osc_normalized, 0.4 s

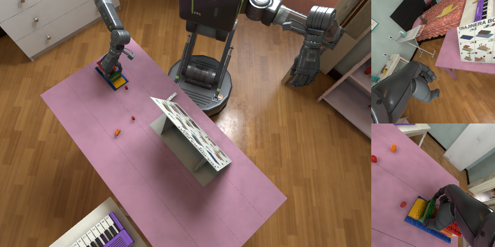R 437 -379 71, 1 1 -100, 87 -50 0, 39, tips 16 9 124, 16 81 125, 6 45 63, -10 43 56, -22 42 51. L 390 429 408, 0 -1 -100, -97 -25 0, 26, tips 15 -26 124, 21 -67 126, 4 -67 125, -12 -68 122, -28 -70 109. Base. Camera 1014 186 1223, -35 -9 -93, -32 95 3

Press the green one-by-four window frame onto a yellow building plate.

[0.000, -0.001, 0.012, 0.000, 0.000, 0.000, 0.09, -0.011, -0.201, 0.031, -0.013, 0.198, 0.040, 0.000, 0.000, 0.000, 0.000, 0.000, 0.000, 0.000, 0.000, 0.000, 0.001, -0.002, 0.000, 0.000, 0.000, 0.000, 0.46, 0.000, 0.000, 0.000, 0.000, 0.000, 0.000, 0.000, 0.000, 0.000, 0.000, 0.000, 0.000, 0.000, 0.000, 0.000, 0.000, 0.000, 0.000]
